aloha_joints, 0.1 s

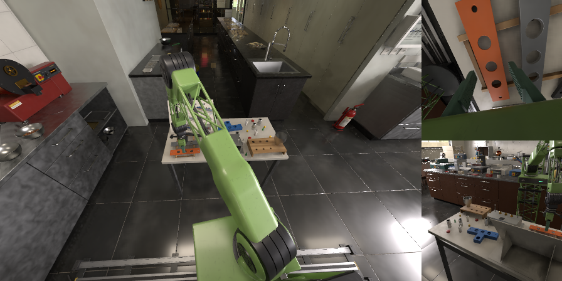R joints -19 58 105 -1 17 -65, 806 250 52, 0 0 -100, 100 -9 0, 67. Torso joints 816. Base. Camera 19 179 938, 68 -13 -72, -19 -98 0
[-0.325, 1.014, 1.838, -0.013, 0.290, -1.143, 0.64, 0.816, 0.000, 0.000, 0.000]

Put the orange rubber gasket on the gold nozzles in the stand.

[-0.321, 1.019, 1.839, -0.012, 0.283, -1.147, 0.64, 0.816, 0.000, 0.000, -0.001]
